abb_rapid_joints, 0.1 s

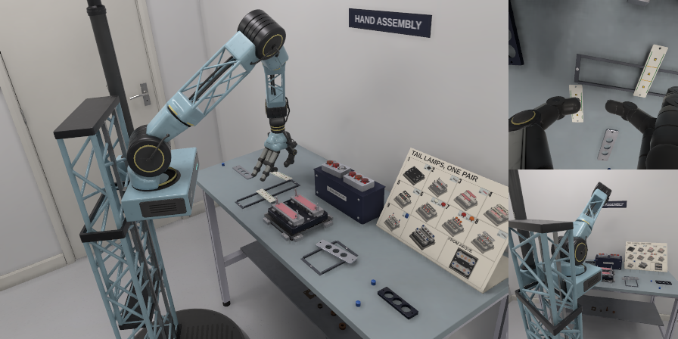R joints -9 49 43 115 -55 39 -127, 494 398 73, 0 0 -100, -81 -58 0, 39, tips 0 -32 158, 30 123 158, 0 30 160, -30 122 159. Torso joints 603. Base. Camera 405 -1268 936, -1 89 -46, 99 -4 -10
MoveAbsJ [-8.9,49.4,42.8,114.9,-55.3,38.9,-127.1], vmax, fine, tool0;
g_MoveTo 38.6;
Set_thumb [0.0,-32.2,157.7];
Set_index [30.3,123.4,158.2];
Set_middle [0.0,29.7,159.9];
Set_ring [-30.3,122.4,159.1];
Set_torso [603.4];
Set_base [0.0,0.0,0.0];

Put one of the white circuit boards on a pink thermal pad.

MoveAbsJ [-13.3,52.3,42.2,110.3,-55.6,40.1,-125.9], vmax, fine, tool0;
Set_thumb [0.0,-32.5,157.8];
Set_index [30.3,124.9,157.5];
Set_middle [0.0,29.8,159.8];
Set_ring [-30.3,125.1,156.5];
Set_base [0.1,0.0,0.0];
